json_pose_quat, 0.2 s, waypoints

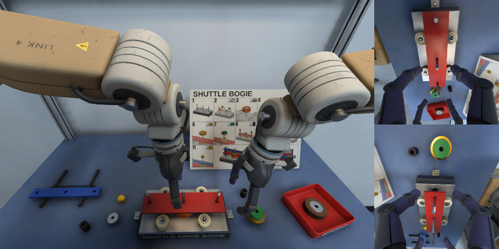R 342 -131 120, 0 17 -99, -100 -1 -1, 61, tips 0 -39 146, 0 38 147. L 344 18 147, 1 -10 -100, 100 2 1, 53, tips 0 35 146, 0 -35 147. Base. Camera 111 -2 506, 81 -1 -59, -1 -100 0
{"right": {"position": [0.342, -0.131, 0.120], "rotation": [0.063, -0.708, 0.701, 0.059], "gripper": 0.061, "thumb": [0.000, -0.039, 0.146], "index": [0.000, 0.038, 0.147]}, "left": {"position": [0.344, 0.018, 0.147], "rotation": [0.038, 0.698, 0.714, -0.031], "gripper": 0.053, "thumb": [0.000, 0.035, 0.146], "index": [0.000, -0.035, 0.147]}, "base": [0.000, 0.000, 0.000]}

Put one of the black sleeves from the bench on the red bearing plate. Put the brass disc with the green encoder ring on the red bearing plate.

{"right": {"position": [0.342, -0.171, 0.110], "rotation": [0.074, -0.707, 0.700, 0.073], "gripper": 0.063, "thumb": [0.000, -0.040, 0.146], "index": [0.000, 0.039, 0.147]}, "left": {"position": [0.334, 0.058, 0.157], "rotation": [0.030, 0.699, 0.714, -0.030], "gripper": 0.036, "thumb": [0.000, 0.027, 0.146], "index": [0.000, -0.027, 0.147]}, "base": [0.001, 0.000, 0.000]}
